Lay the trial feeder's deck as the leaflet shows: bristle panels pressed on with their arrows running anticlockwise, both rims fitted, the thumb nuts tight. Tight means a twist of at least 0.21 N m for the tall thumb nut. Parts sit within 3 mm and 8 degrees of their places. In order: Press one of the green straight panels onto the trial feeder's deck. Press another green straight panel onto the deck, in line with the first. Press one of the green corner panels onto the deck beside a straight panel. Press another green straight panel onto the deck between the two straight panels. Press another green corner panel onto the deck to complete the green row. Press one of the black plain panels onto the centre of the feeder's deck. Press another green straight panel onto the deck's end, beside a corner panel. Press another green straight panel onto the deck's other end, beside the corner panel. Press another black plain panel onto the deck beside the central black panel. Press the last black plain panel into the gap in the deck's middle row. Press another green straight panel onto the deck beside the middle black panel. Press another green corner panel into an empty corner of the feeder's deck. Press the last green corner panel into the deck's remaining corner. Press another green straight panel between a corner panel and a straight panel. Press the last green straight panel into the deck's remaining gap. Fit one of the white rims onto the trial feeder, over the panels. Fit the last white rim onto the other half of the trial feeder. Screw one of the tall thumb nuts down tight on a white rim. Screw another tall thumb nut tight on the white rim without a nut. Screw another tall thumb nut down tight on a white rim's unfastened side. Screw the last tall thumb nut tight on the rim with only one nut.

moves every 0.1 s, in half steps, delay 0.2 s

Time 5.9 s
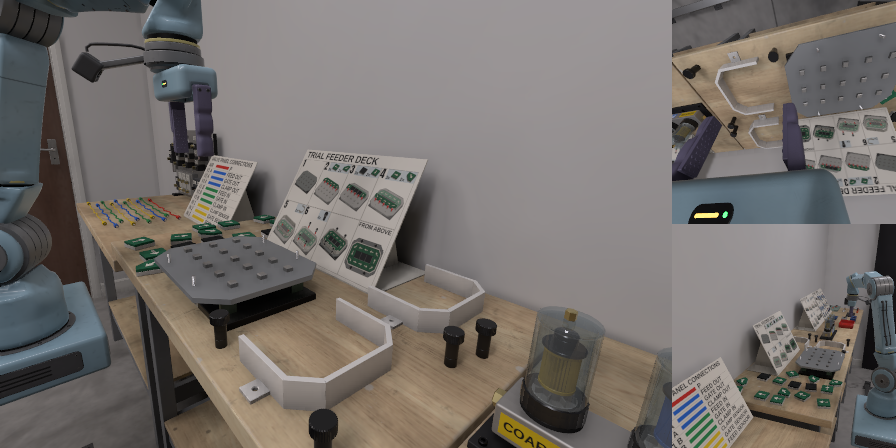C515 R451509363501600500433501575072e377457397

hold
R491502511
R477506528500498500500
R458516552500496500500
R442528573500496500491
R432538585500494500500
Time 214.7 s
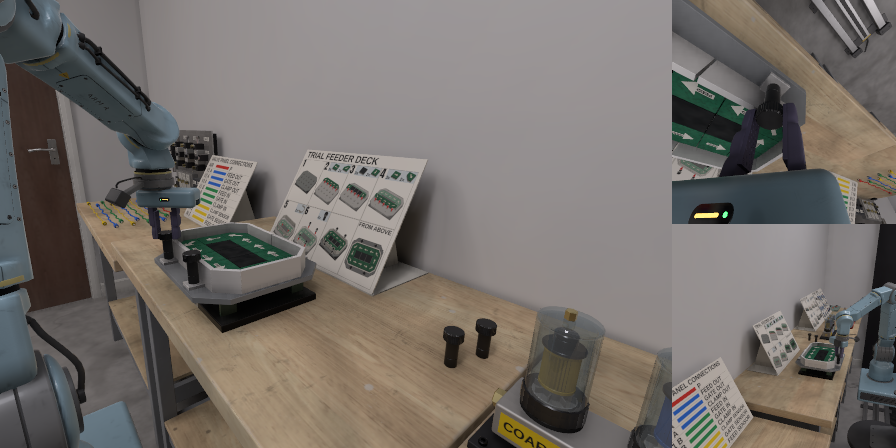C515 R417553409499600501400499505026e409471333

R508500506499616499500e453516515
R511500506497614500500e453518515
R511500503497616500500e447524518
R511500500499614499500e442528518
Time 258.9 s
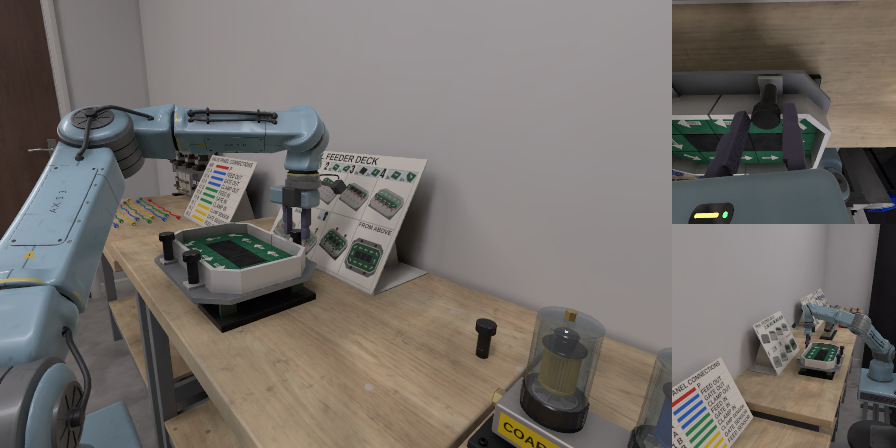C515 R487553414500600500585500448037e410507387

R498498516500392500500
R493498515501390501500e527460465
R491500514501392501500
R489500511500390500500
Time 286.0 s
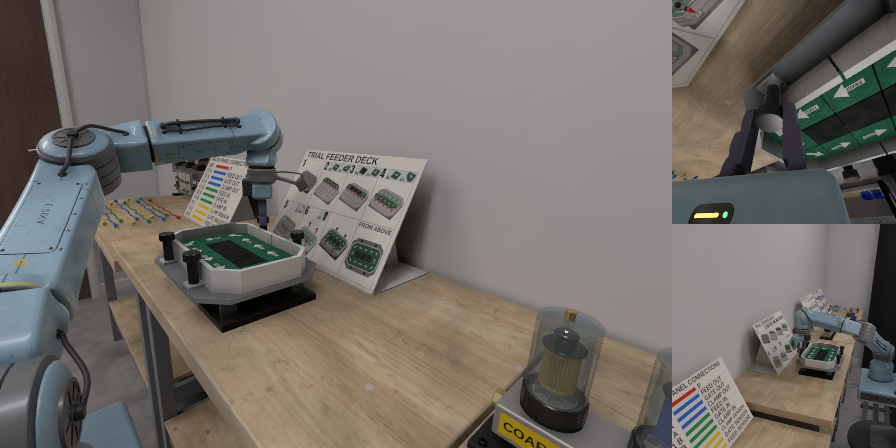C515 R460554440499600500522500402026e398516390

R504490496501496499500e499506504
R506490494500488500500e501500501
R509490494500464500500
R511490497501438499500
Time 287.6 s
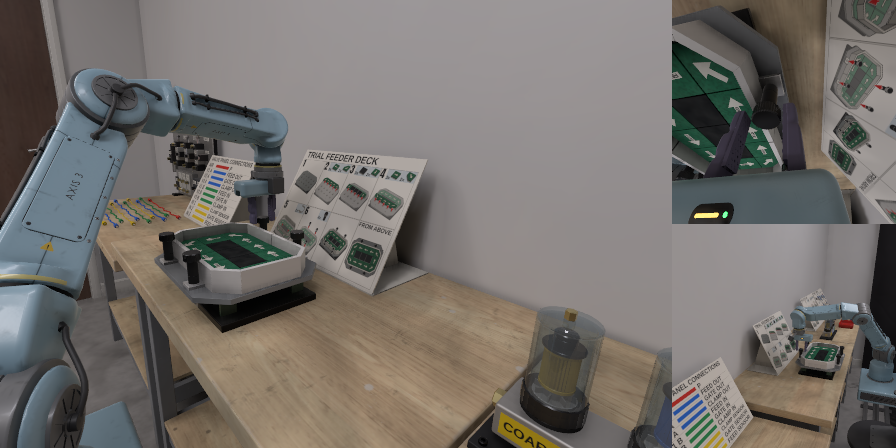C515 R463553446500600500565500576037e417496379

R482500501501388501500
R483500497500386500500
R485500493500386500500e514482480
R487500490500386500500
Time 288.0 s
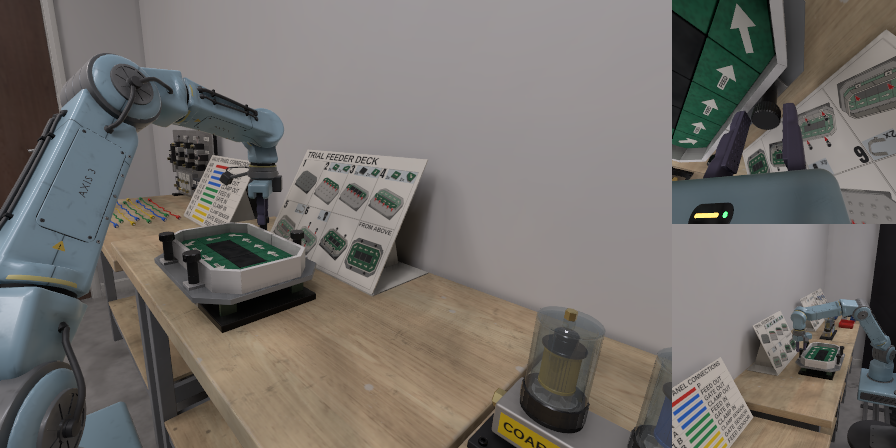C515 R459553447500600500483500599037e423492375

R487500487500386500500
R493500484501388501500
R495500483500388503500
R497500483500390500500
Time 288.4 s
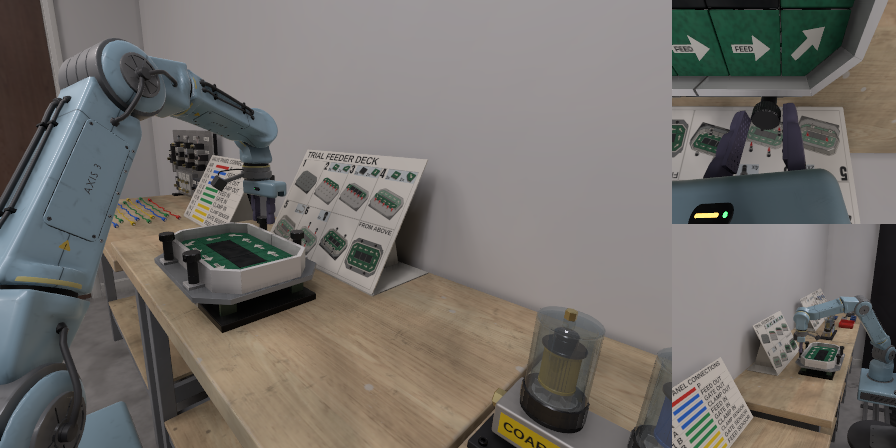C515 R456553445501600500414501551037e427488370

R502500484500392500500
R506500486500394500500e520490483
R510500487501398501500e519492485
R509500489501396501500
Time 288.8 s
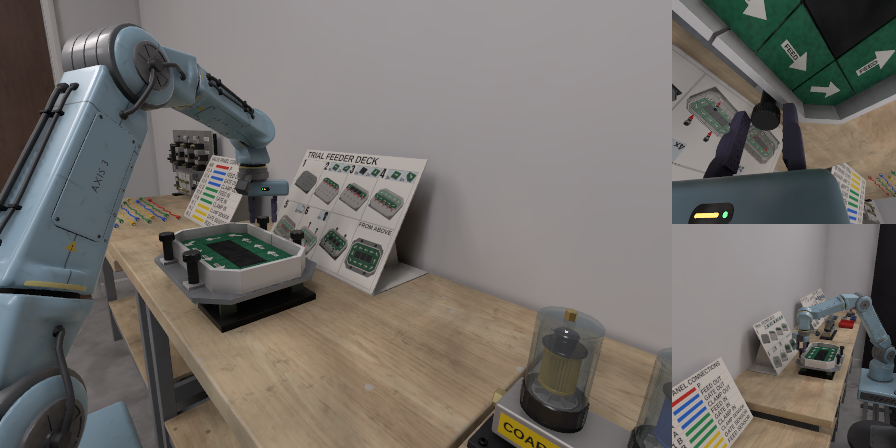C515 R456553442500600500405500468037e433484366

R513500490500396500500
R513498493500398500500
R516498496500396503500
R516500499500398503500
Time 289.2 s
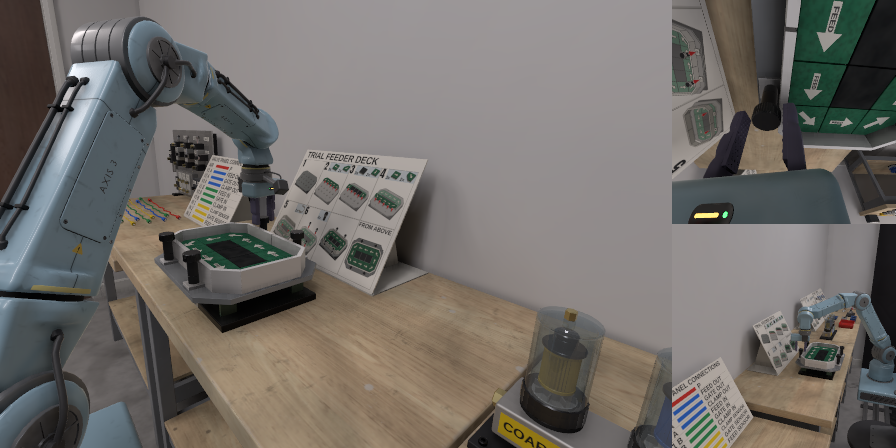C515 R458553439500600500456501410037e438483363

R516502502501402501500
R513500504501412501500
R511500506500424500500
R504500507500452500500e506504506
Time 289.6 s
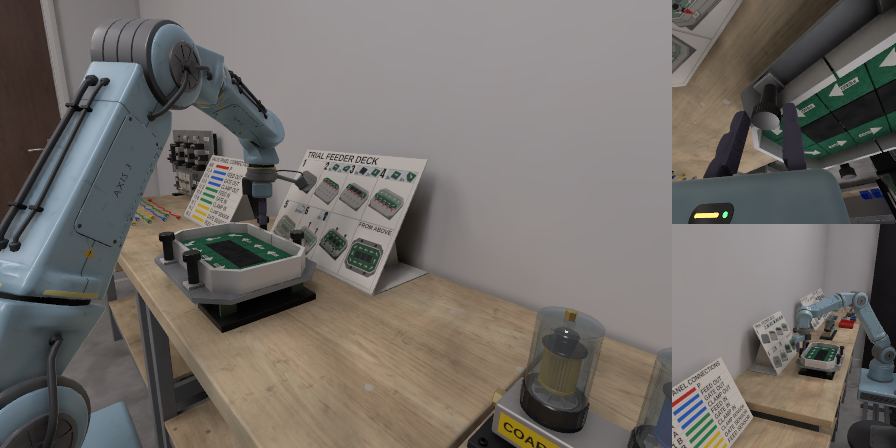C515 R461553439500600500531500405037e445483361

R498500507500478500463
hold
R499502501
R499500499500504500500
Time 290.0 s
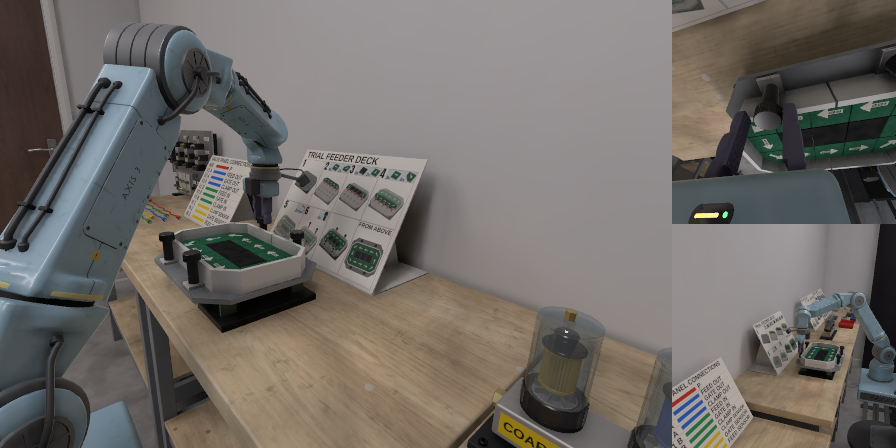C515 R462553440500600500565500424035e447484362

R499500499500512500500
R497500497500536500500
R493500496500562500500
R490500496500584500500
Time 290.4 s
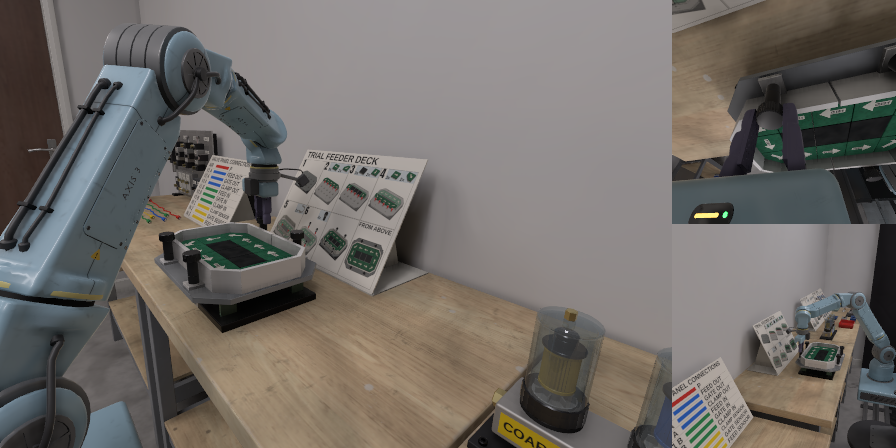C515 R462553441500600500562500422026e447484363

R489500497500596500500
R489500500499600499500
R490500501499600499500
R489500503499604499500
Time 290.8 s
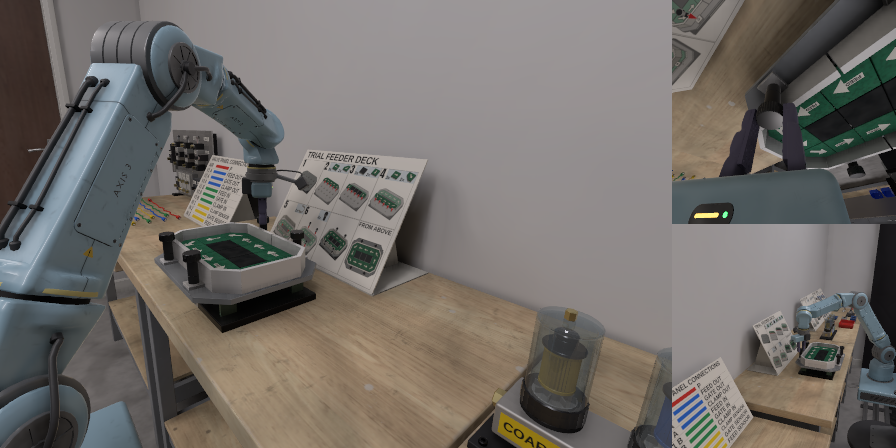C515 R460553440500600501507501400026e443483362

R490500507499604499500e467504512
R491500508499608499500e464508515
R493500510499606499500
R496500510499608499500
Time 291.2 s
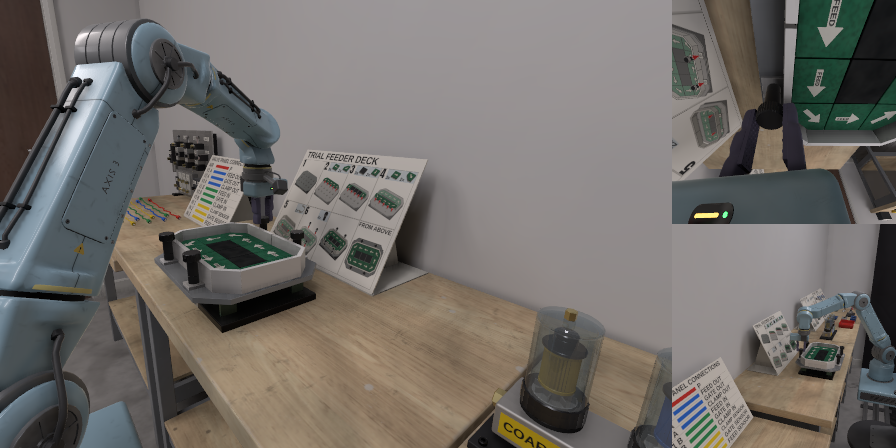C515 R458553441500600501434500425026e437484364

R497500511497608500500
R500500511497610500500
R503500511499612499500
R505500511499612499500
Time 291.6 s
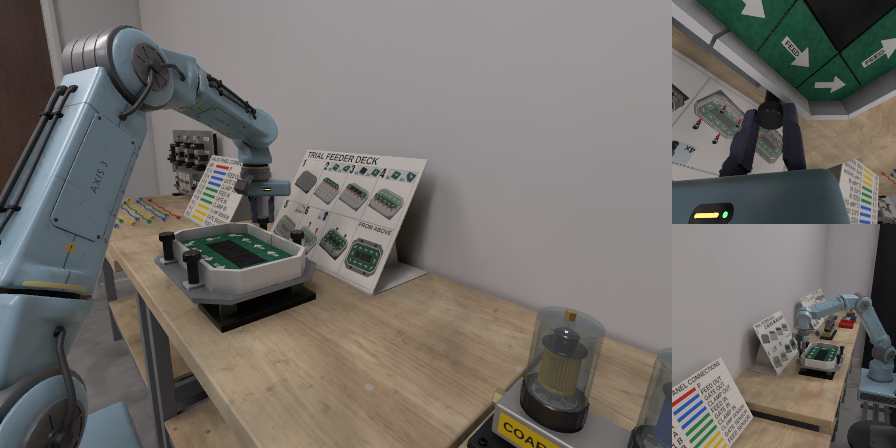C515 R457553443500600501400500496026e431486367

R507500510499612499500e473518524
R510500507499612499500e471520525
R511500506499612499500e474520522
R513500504499612499500e476520521
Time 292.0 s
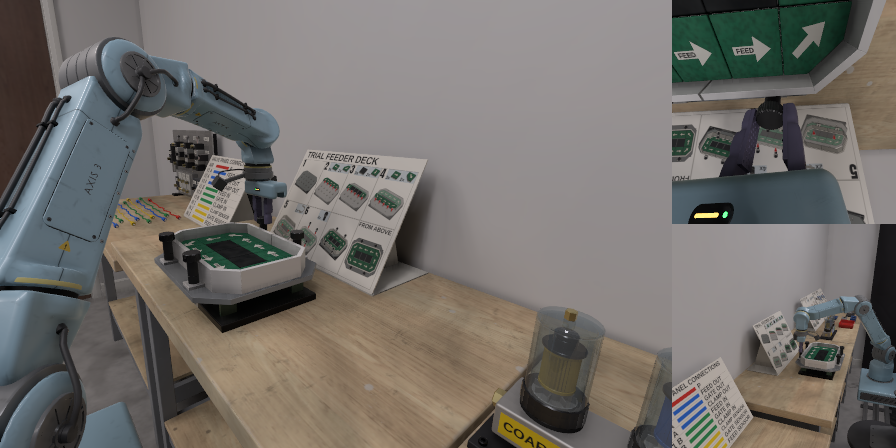C515 R458553445500600501431500573026e426489371

R513500502499612499500e476520521
R513500499499610499500e476520521
R513500496497612500500e474520519
R510500493497612500500e473522518
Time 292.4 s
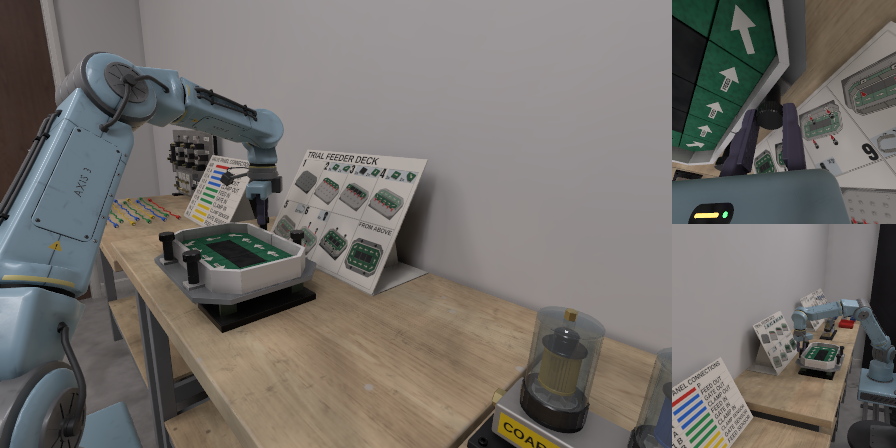C515 R461553446500600500520500598026e419494376

R509500492497610500500e471522517
R507500490497610500500e470524518
R506500489497612500500e467528518
R502500487499612499500e466530519
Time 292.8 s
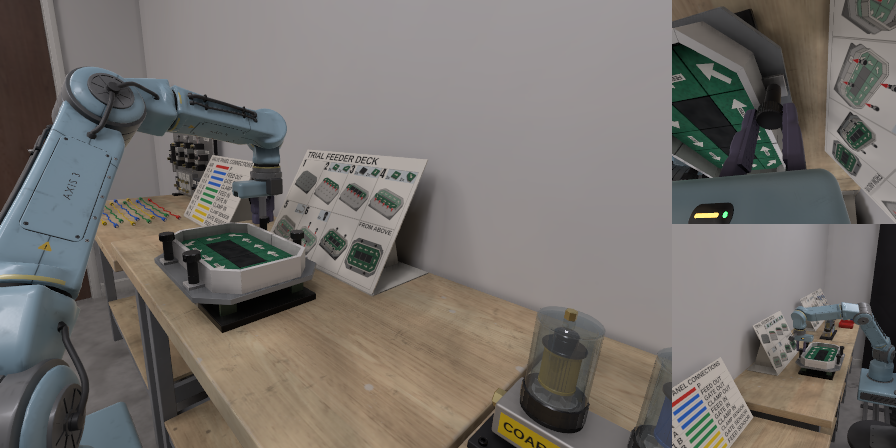C515 R463553445500600500581500558026e414497379

R499500487500614500500e464534521
R497500489500610500500
R495500489500610500500
R492498491500604500500
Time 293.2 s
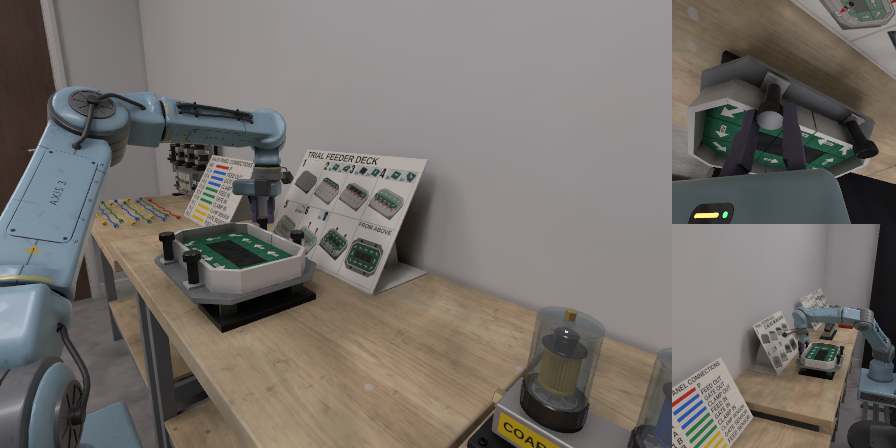C515 R463553442500600500597500476026e407504383

R492498494500588500500
R494498497500562500500
R497498500500530500500
R500498500500508500500
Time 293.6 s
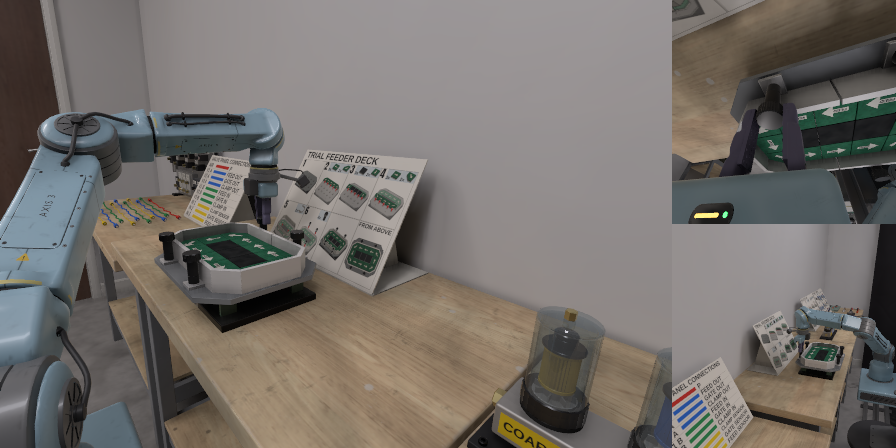C515 R462553440499600500554501416026e400512388

hold
hold
R500498500500498500511
R501498499
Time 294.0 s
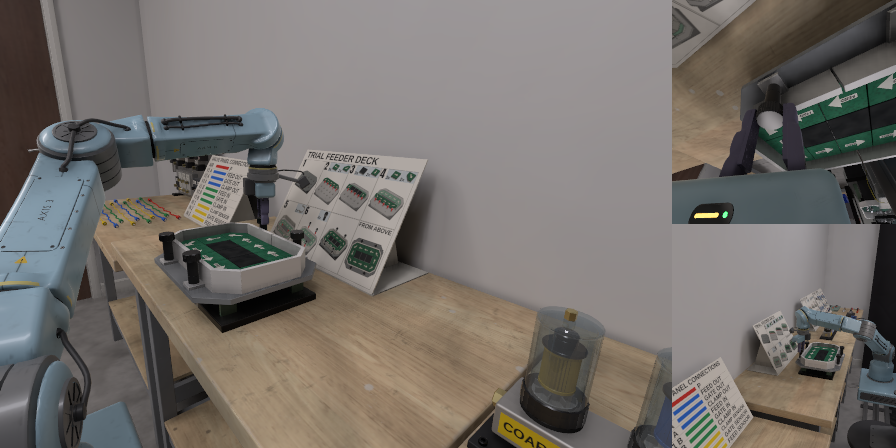C515 R461553440499600500541501409026e399514389

R503498497500496500500
R504500496500488500500
R507500499500464500500
R508500503500436500500
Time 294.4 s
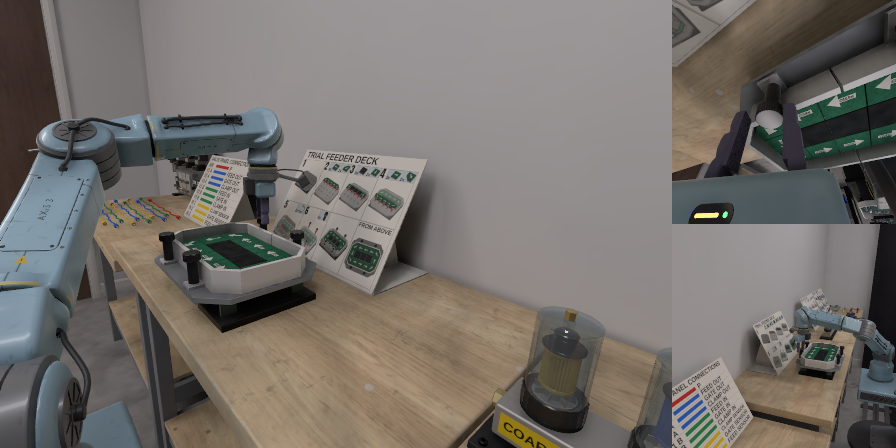C515 R461553440500600500542501409037e399513388

R510502507500412500500
R508500511500396500500
R507500516500392500500
R505500517500388500500e538470485
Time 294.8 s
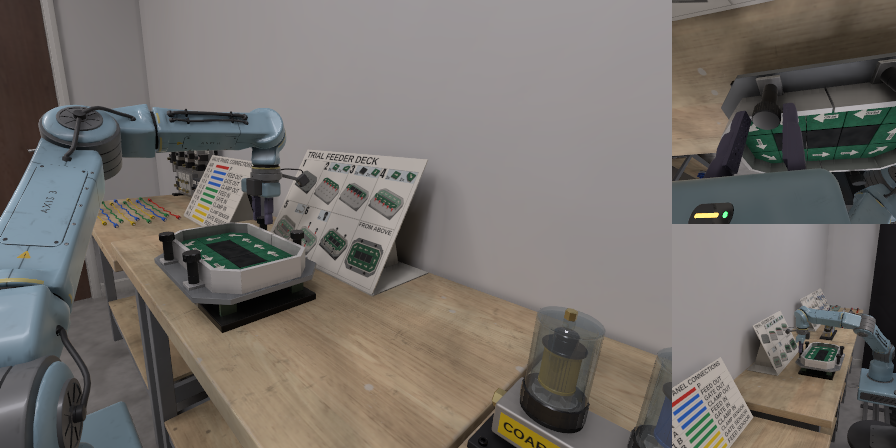C515 R463553440499600500577501437037e403507385

R501500516500388500500e534476486
R497500517500388500500
R493498515501390501500
R491500514500392503500
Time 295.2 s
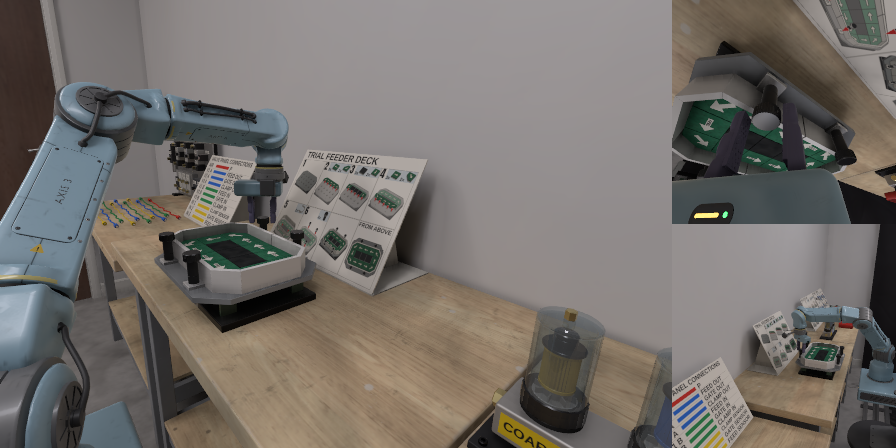C515 R464553444500600500599500516037e411500382

R489500511500390500500
R486500508500390500500
R484498504500388500500
R484500501500388500500e519484485
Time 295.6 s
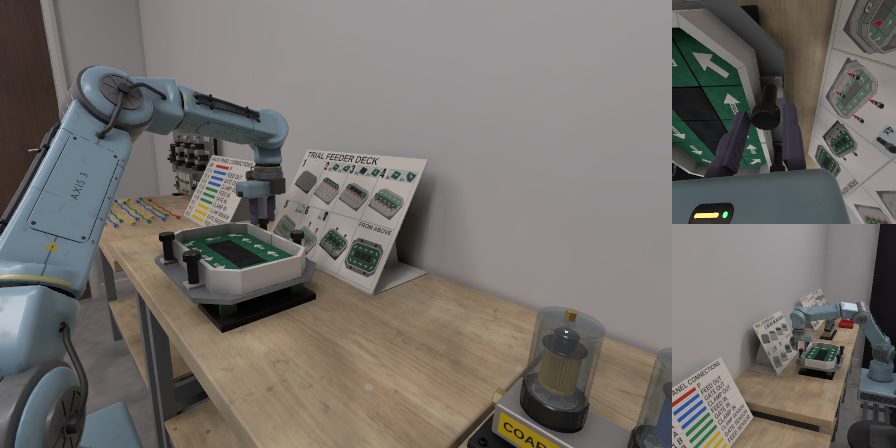C515 R462553447500600500554500584037e419496378

R482500498500388500500e516484485
R485500496499388501500e519482482
R487500490500388503500e520480480
R487502487501390501500
